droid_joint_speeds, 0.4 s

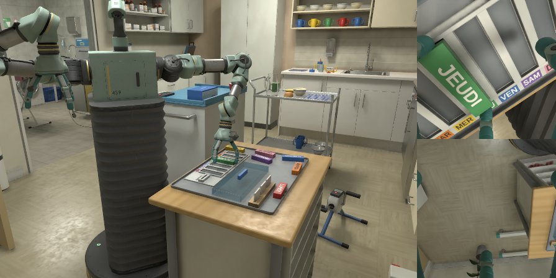R joints 104 53 -71 121 -123 143 107, 374 -253 392, 0 0 -100, 0 100 0, 142, tips 0 -82 147, 71 41 147, -71 41 147. L joints 40 96 -93 132 -140 38 -9, 231 394 41, 20 -22 -96, 60 -74 30, 117, tips 0 66 147, 60 -34 146, -56 -33 146. Torso joints 370. Base. Camera 1453 -160 584, -88 35 -31, 37 93 0

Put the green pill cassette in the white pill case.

[0.00, 0.00, 0.00, 0.00, 0.00, 0.00, 0.00, 0.00, 0.000, 0.000, 0.000, 0.000, 0.000, 0.000, 0.000, 0.000, 0.000, -0.02, 0.01, 0.00, -0.04, 0.10, -0.09, -0.06, 0.28, 0.000, 0.000, 0.000, -0.004, 0.002, 0.001, -0.003, 0.000, 0.003, 0.000, 0.000, 0.000, 0.000]
